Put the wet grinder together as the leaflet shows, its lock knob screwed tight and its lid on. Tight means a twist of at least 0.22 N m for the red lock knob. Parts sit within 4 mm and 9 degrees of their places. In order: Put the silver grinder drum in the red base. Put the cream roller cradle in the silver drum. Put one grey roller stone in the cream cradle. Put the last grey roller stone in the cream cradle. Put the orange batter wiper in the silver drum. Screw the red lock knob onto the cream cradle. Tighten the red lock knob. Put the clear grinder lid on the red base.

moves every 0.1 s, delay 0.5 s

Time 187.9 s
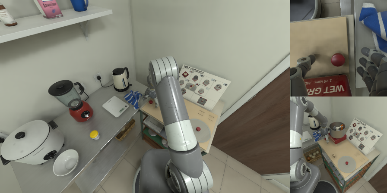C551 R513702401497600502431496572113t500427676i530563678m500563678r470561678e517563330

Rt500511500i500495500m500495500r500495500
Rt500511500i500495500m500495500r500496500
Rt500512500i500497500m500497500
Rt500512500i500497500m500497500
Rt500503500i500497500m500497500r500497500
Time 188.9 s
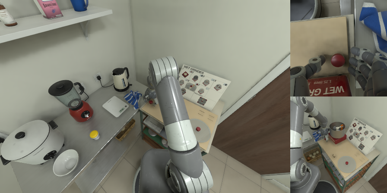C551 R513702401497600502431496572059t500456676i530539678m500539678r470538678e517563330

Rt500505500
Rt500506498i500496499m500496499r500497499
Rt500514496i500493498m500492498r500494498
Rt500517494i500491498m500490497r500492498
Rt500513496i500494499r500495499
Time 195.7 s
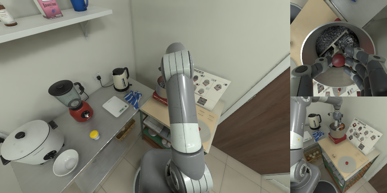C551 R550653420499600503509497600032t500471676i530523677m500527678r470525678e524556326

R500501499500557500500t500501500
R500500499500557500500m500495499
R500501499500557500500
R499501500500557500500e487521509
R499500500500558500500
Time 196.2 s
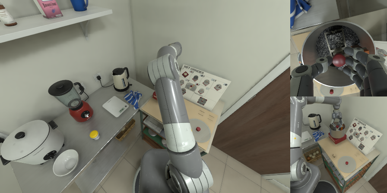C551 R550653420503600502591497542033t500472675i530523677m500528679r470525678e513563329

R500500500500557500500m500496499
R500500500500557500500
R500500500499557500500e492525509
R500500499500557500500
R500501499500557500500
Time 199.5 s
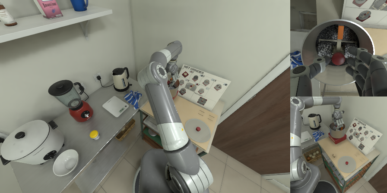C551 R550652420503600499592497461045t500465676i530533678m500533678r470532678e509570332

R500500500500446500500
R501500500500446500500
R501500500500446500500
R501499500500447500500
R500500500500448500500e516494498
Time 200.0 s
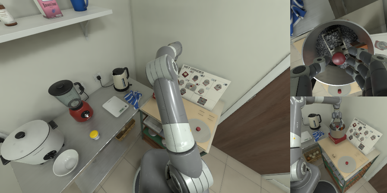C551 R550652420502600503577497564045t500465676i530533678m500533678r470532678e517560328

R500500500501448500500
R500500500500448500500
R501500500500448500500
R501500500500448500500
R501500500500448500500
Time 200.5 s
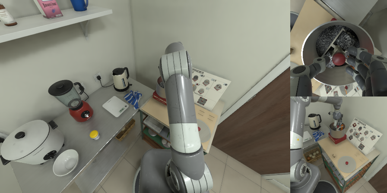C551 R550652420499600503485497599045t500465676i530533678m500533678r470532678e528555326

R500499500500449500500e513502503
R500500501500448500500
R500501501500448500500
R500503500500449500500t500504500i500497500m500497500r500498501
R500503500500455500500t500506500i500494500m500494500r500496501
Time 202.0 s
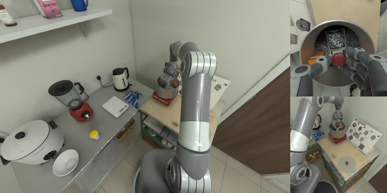C551 R550653420498600497425497434033t500472675i530523677m500528678r470523676e546556328

R498500499500553500500t500509497i500501500m500491498r500501500
R498500499499553500500t500508498i500502501m500492498r500502501
R498500500499553500500t500507498r500503501
R498500500500553500500i500502501
R498500500500553500500t500506498m500493498e480499498
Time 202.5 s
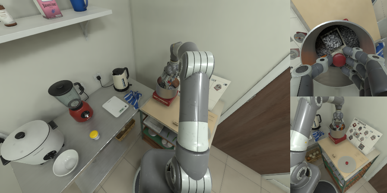C551 R551654420496600499402496480033t500473675i530519676m500529678r470520676e542555327

R498500500500553500500
R498500500500553500500
R499500500500553500500t500508498
R500500500500552500500t500509498m500492499r500499500
R500500500500553500500m500492498
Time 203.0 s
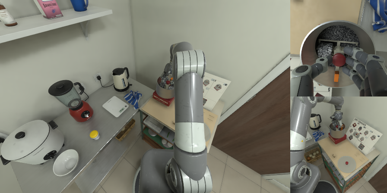C551 R551654420496600502430496572033t500472676i530521677m500529678r470522677e534554326

R500500500500554500500i500499500m500491498e477510503
R500500501499555500500t500507498m500492498
R500500501499555500500t500506498i500501500m500493498r500501500
R501500500500555500500t500505499m500493499
R501500500500556500500t500504499m500494499r500502501
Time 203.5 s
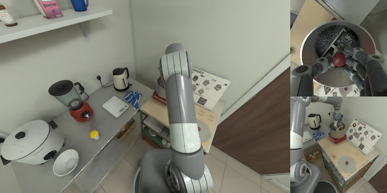C551 R550654420499600504524496597033t500473676i530522677m500529678r470522677e524556326

R501500500499557500500m500492499
R501501500499557500500e483521509
R501500500500557500500m500494498
R501501500500557500500
R502501500499557500500t500504499i500501501
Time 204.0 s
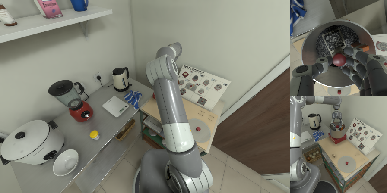C551 R550653420502600502596497527034t500472676i530522677m500529678r470522677e514563329

R502500500499557500500m500496499
R502501500500558500500i500501500e489524508
R502500500500558500500
R502500500499557500500
R502501499499557500500
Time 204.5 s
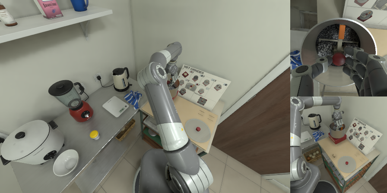C551 R550654420502600498568497427032t500472676i530523677m500527678r470523678e506574334

R502501499499551500500t500502500m500499500
R501501499500540500500t500499500m500501500
R501501499500525500500t500498500i500502500m500502500r500502500
Rt500497500i500503500m500503500r500504500
Rt500496500i500505500m500504500r500505500
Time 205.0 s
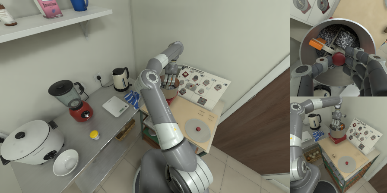C551 R550653420499600497465497406032t500472676i530524677m500527678r470523678e501586337

Rt500495500i500506500m500504500r500507500
Ri500506500
Rt500498499
R500499500500492500500
R500498500500479500500i500501501
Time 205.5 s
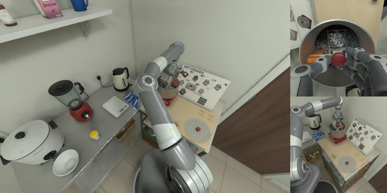C551 R550654420498600497431497427038t500469676i530526677m500530678r470527678e500590338

R500497500500464500500
R500496499500451500500e507482497
R500497500500444500500e507481495
R500499500500443500500
R500499500500443500500
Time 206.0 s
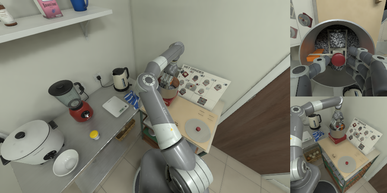C551 R550653420499600497443497418044t500465676i530532678m500532678r470532678e501588338

R500499499501443500500
R500500499501443500500
R500499499500443500500e509482492
R500499500500443500500
R499500500500443500500
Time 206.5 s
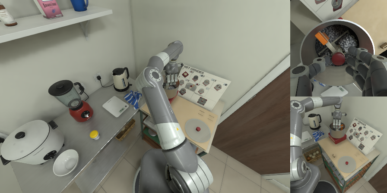C551 R550653420502600497541496409044t500465675i530533678m500532678r470532678e505577335

R499499499500444500500
R500499499501443500500
R501500499501444500500
R500500499500445500500e515487495
R500500500500445500500
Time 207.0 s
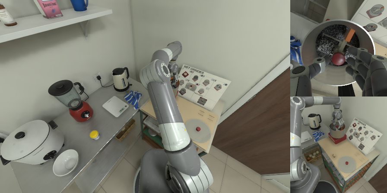C551 R550652420503600500600497495044t500465675i530533678m500532678r470532678e511566330

R500500501500446500500
R501500500500447500500
R501500499500448500500
R501499500500448500500
R501499500500448500500e517497500
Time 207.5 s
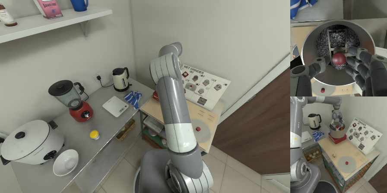C551 R550653420501600503552497586044t500465675i530533678m500532678r470532678e521558327

R501500500500448501500
R500500500500448501500
R500500501500448500500
R500500501501448500500
R500500500500449500500
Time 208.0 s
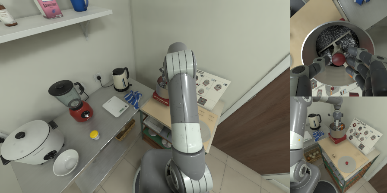C551 R551653420498600502446497584044t500465675i530533678m500532678r470532678e531554326

R501500500500449500500e510504503
R500502500500448500500
R499503500500452500500t500504500i500494500m500495500r500496500
R500503500500460500500
R500503500500473500500t500504500i500494500m500495500r500496500
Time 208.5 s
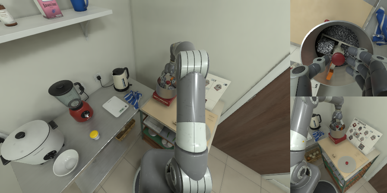C551 R550653420496600500401496510044t500465675i530533678m500532678r470532678e541554326

R500501500500488500500t500504501i500496500m500496500r500496501
Rt500504501
R500500500t500503499i500498499r500499499
Rt500512496i500494498m500493498r500495498
Rt500518493i500490497m500490497r500492497
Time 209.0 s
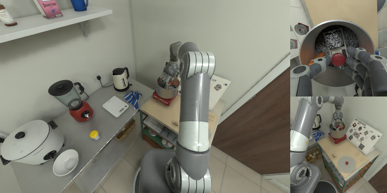C551 R550654420498600497424496436036t500468675i530527678m500528678r470528678e545556328

Rt500515495i500493498m500491497r500494498
Ri500495499m500489497r500496499
R498500499t500510497i500499500m500490498r500499500
Rt500508498i500501501m500491498r500501501
Rt500506498i500502501m500492498r500502501
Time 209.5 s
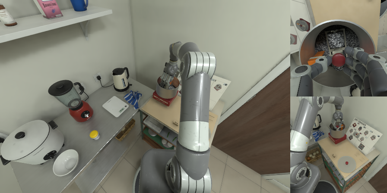C551 R551654420498600497425497434031t500472675i530520677m500527678r470522677e545556328

Rt500505499i500503501m500493499r500503501
R498500499500501500500t500504499i500503501m500494499r500503501
R498500499500512500500t500503499
R499500499500526500500r500502501
R499500499500538500500i500501500
R499500499500547500500t500505499
R499500499500552500500t500506499
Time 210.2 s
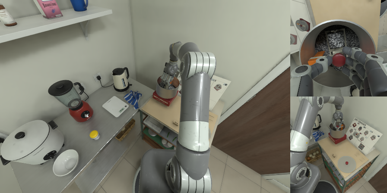C551 R550654421498600497425496434032t500472676i530519677m500527678r470522677e545556328

R499500499500553500500r500499500e484497498
R499500499500552500500i500499500m500494499
R499500499500552500500
R499500499500552500500t500505499i500500501m500495499
R499500499500552500500t500504499i500501500r500501500e481501499
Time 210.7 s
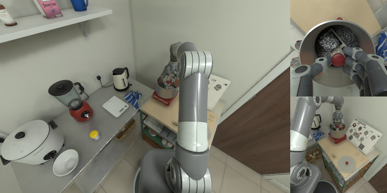C551 R550654420497600499400497503032t500471676i530520677m500526678r470523678e541555327

R499500499500552500500t500502499m500496499r500502500
R499500499500552500500i500502500
R499501499500552500500t500501500m500496499r500502500
R499501499500553500500t500502499i500501500m500494498r500501500e478508503
R499500499500554500500t500504499i500499500m500493498r500499500
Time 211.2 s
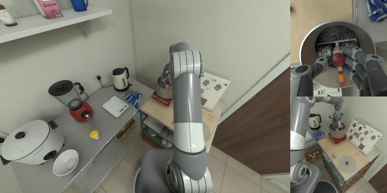C551 R550654420497600503448496585032t500472676i530520678m500527679r470522678e532554326

R499500500499554500500t500505499i500498500m500492498r500498500
R499500500499555500500t500506499m500491498
R499500500500556500500t500505499m500493499
R500500499500556500500t500503499e480516506
R500500499500557500500t500501499i500501500m500494498r500501500
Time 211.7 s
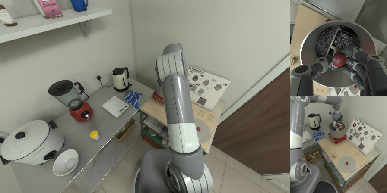C551 R550654420501600504545496589033t500472675i530521677m500528679r470525678e521557326

R500501500499557500500i500502500m500494498
R500501499499557500500t500499500r500502500
R500501499500557500500t500501500
R500500499500557500500t500504500i500499500m500493499r500499500e488522508
R500500500500558500500t500507498i500497499m500492498r500497499
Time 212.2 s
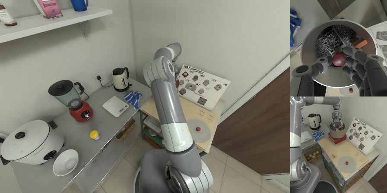C551 R550654420503600501600497503032t500473675i530520677m500528679r470523678e511566330

R500501501500558500500t500508498m500493498
R501501500499557500500t500507498i500498500
R501501499499557501500t500505499i500500501m500494499r500500501
R501501499500557500500t500504499m500495499r500501501
R501501499500549500500t500502500i500500499m500498500r500501500e492521506
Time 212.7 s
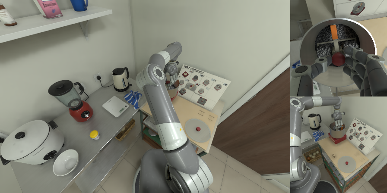C551 R550654420502600498548497412032t500471676i530521677m500527678r470523677e504577334

R501501499500538500500t500500499i500500499m500501500r500500499
R501501499499523500500t500499500i500502500m500502500r500501500
R501501499499509500500t500498500i500504500m500503500r500503500
R501501499t500497500i500505500m500504500r500505500
Rt500495500i500510501m500505500r500507501
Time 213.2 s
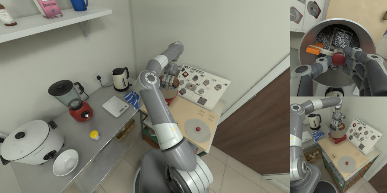C551 R550654421499600497448497415032t500471676i530519677m500526678r470523678e501588338

Rt500494500i500509501r500507501
Rt500497500i500507501
Rt500500499
R501500500t500501500i500502500
Rt500501500r500501500
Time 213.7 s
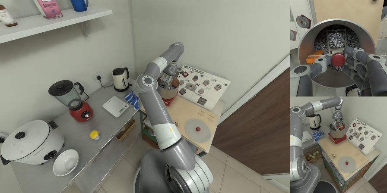C551 R550655420498600497431496428041t500467676i530525677m500531679r470527677e500591339

R501499500i500501500
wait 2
R500499500500487500500
R500498500500471500500
R500497500501458500500
R500496500501448500500
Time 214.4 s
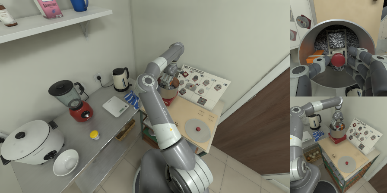C551 R550654420498600497431496427045t500465676i530532678m500533679r470532678e500591339

R499497499500443500500
R499499499500443500500e506481493
R499500500500443500500
R499500500500443500500
R499499500501443500500
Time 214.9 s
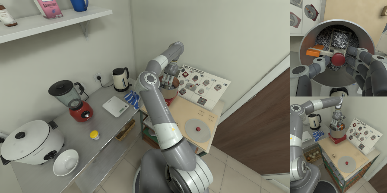C551 R550654420500600497474497403045t500465676i530532678m500533679r470532678e503583337

R500499499501443500500
R500499499500443500500
R500499500500443500500e511484492
R500500500501443500500
R499500499501444500500
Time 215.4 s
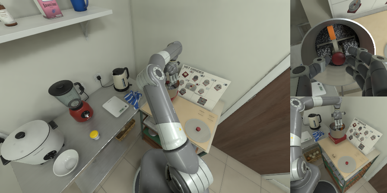C551 R550653420503600499581497442045t500465676i530532678m500533679r470532678e507572333

R500499499500445500500
R501499499500445500500
R501500500500445500500
R500500500500446500500
R501500500500447500500e517493497
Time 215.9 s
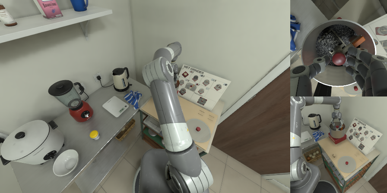C551 R550653420502600502593497536045t500465676i530532678m500533679r470532678e515561328

R501500500501448500500
R500500500500448500500
R501500499500448500500
R501500500500448500500
R501499500500449500500
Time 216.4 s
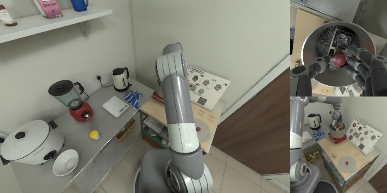C551 R550653420499600503515497599045t500465676i530532678m500533679r470532678e526555326

R500499501500449500500e514502502
R500500501500448500500
R500501500500448500500
R500501500500448500500
R500501500500449500500t500502500i500498500m500496499r500498500
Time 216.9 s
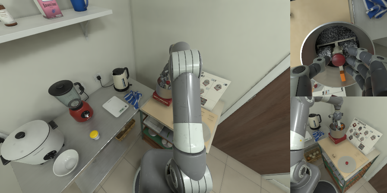C551 R550653420497600502425496566045t500465676i530532678m500533679r470532678e536554326

R500502500500456500500t500505500i500495500m500494499r500495500
R500503500500464500500
R500502500500478500500t500505500i500496500m500495500r500495500e502502502
R500501500t500502500i500501500m500499500r500499500
Rt500510497i500496499m500496499r500496499
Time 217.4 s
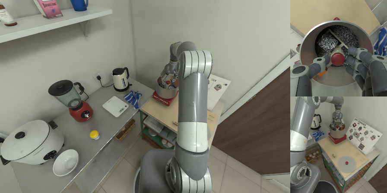C551 R550653420497600498404497472045t500465676i530532678m500533679r470532678e544555327

Rt500520493i500491497m500491497r500491497
Rt500523492i500489497m500489497r500490497
R498500499500511501500t500519493i500493498r500494498
R497499498500525501500t500518494i500496499m500486496r500496499
R497500498500538500500t500514495i500499500m500488497r500499500
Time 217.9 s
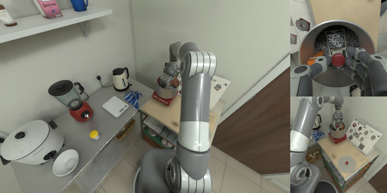C551 R550654420498600497425497433035t500469676i530528678m500527678r470527678e546556328

R497500498500547500500t500511497i500501501m500490498r500501501
R497500498500552500500t500509497i500503501m500491498r500503501
R497500499499553500500t500508498i500503501r500503501e482498498
R498500499499553500500t500506498i500504501m500493498r500503501
R498500500500553500500t500506499m500491498
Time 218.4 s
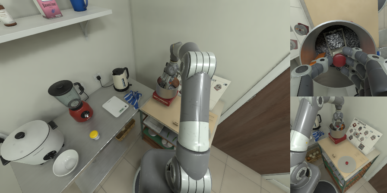C551 R551654420497600498408496462032t500473675i530517675m500528678r470517675e544555327

R498500500500553500500t500506499i500502501r500502501
R498500500500553500500t500507498
R498500500500553500500
R498500500500552500500e478504500
R499500500500552500500t500505498m500492498
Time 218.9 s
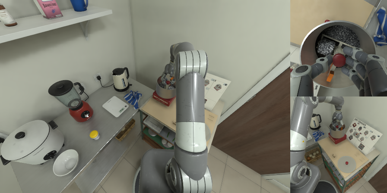C551 R551654420496600501412496548033t500472675i530521676m500528678r470520676e536554326

R499500500500553500500t500505499r500501500
R499500500500554500500
R500500500500554500500
R500501499499554500500
R500501499499555500500m500493498e479516507
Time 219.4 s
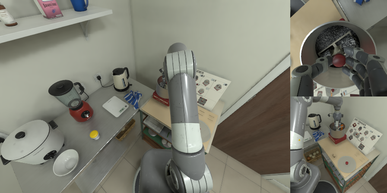C551 R550654420498600504493496600033t500472675i530522677m500528678r470521677e526555326

R501501499500557500500
R500501499500558500500t500503499i500501500m500493499
R501501498499557500500
R501501499499557500500m500492498
R500501500500558500500t500504499m500492498e486522509
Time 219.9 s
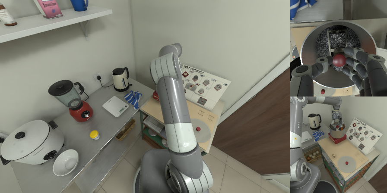C551 R550654420502600503582497557033t500473676i530522677m500529678r470522677e515562328

R500501499500557500500
R500501499500557500500
R501501499500557501500
R501500499499557501500
R500500499499558501500e492524508
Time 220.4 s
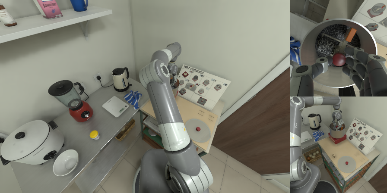C551 R550654420503600499588497452032t500472676i530523677m500528678r470522677e507572332

R500501499499558500500t500506498i500499500r500499500
R500501498499550500500t500503499m500497499
R500501498500539500500t500501500i500501500m500501500r500501500
R500501498500525500500t500499500i500502500m500502500r500502500
R500501499500510501500t500498500i500504500m500504500r500504500
